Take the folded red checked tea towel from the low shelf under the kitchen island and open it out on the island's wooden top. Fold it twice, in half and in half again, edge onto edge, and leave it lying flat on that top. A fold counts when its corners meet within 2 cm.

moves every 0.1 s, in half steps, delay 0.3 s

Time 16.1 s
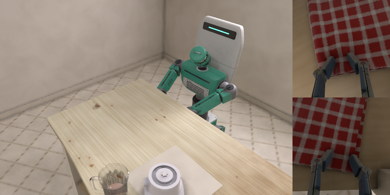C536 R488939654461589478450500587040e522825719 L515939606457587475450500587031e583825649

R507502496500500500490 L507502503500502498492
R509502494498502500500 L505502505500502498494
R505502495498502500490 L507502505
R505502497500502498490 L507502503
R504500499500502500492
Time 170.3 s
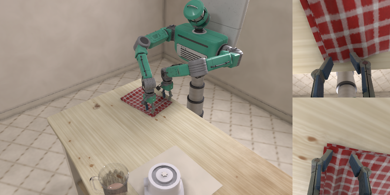C536 R501772596500600500425500566041e489685674 L533772633500600501426500567041e573676572

R493410506e499460513 L509410492500500500528e534454487
R491416506e500464510 L511416492e532460489
R495444505 L507446496
R499476504 L502478502
L500498502
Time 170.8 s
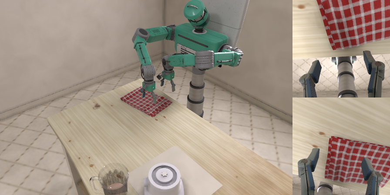C536 R500749597500600499426500567092e487672678 L534749632499600500426499567093e581662570

hold
hold
hold
L501498504
R501498504
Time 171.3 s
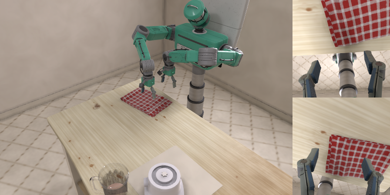C536 R499742597500600500426500567092e487668680 L535742631500600500426500567093e584658569

hold
R501498504
hold
hold
hold
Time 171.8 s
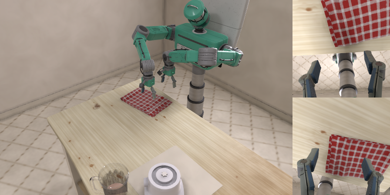C536 R499742597500600500426500567092e487668680 L535742631500600500426500567093e584658569

hold
hold
hold
hold
hold
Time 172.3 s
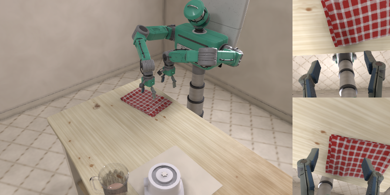C536 R499742597500600500426500567092e487668680 L535742631500600500426500567093e584658569

done
